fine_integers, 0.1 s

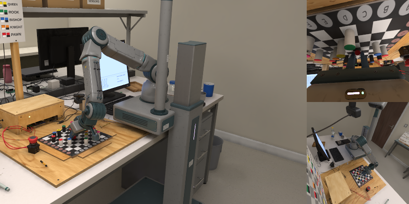R 179 470 31, 69 -3 -73, 5 100 1, 15. Base. Camera -778 1247 622, 53 -78 -33, -82 -57 6
17947,47025,3146,656,23816,-164,1539,0,0,0

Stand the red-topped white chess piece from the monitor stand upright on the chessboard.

17947,47049,5427,661,23825,-156,0,0,-1,0
